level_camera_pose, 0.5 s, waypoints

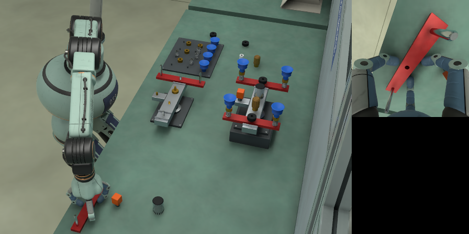R -272 1228 961, 0 100 0, 95 0 -30, 51, tips 0 -33 135, 29 17 134, -29 17 134. Base. Camera 1230, -1 66 75, 100 1 0
R432807490500600500595500470051t500500500i500500500m500500500 B500500500

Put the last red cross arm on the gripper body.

R432808490500600500595500470041t500505498i494497498m506497498
